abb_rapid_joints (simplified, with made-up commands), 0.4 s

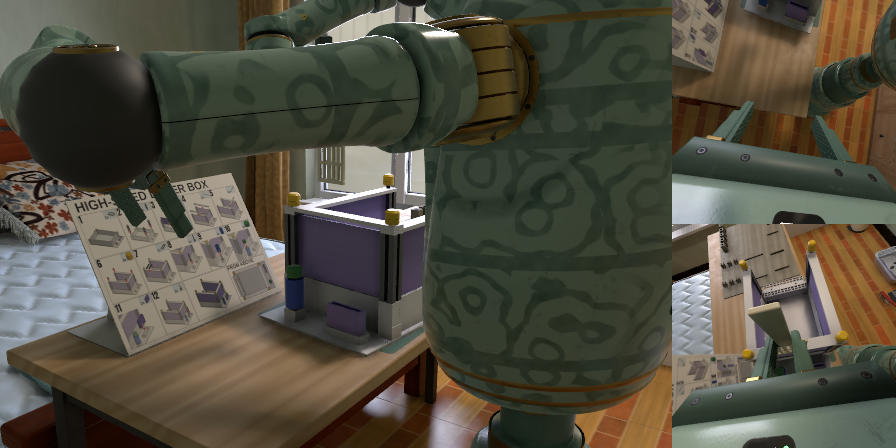R joints 131 7 -129 90 -114 134 -70, 446 -187 1172, -12 -70 -71, -99 17 0, 21. L joints 83 68 -73 108 141 -96 -29, 426 259 1090, -4 -50 -87, -99 11 -1, 81. Torso joints 381. Base. Camera -146 788 1265, 49 -84 -23, -86 -51 0
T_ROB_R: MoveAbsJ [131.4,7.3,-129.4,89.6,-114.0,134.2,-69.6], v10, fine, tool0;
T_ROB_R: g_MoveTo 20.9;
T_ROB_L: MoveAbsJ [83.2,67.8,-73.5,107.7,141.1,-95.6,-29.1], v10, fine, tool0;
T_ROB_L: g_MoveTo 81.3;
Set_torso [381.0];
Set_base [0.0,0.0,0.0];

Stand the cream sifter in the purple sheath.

T_ROB_R: MoveAbsJ [124.7,1.3,-123.4,90.5,-112.7,134.8,-58.3], v200, fine, tool0;
T_ROB_R: g_MoveTo 0.0;
T_ROB_L: MoveAbsJ [84.4,71.5,-72.4,102.9,146.5,-101.9,-32.0], v150, fine, tool0;
T_ROB_L: g_MoveTo 84.3;
Set_base [0.0,0.2,0.0];
